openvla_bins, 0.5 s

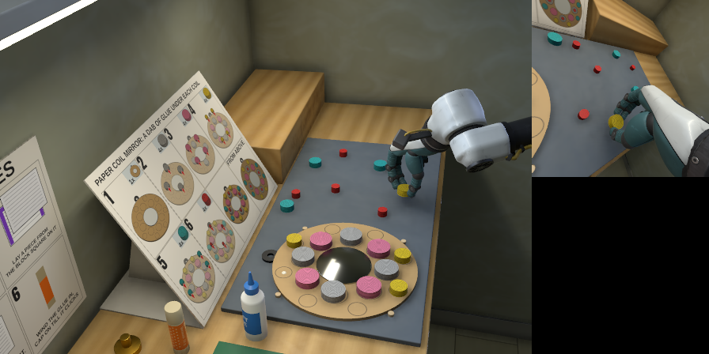R 276 18 1135, 7 85 53, -43 -45 78, 22, tips 15 28 124, 23 65 125, 6 64 125, -10 42 56, -22 42 51. Base. Camera 684, -7 -85 -53

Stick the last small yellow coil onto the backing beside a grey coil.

72 151 91 123 66 89 19 128 128 128 128 128 128 128 128 128 128 128 128 128 128 128 128 128 128
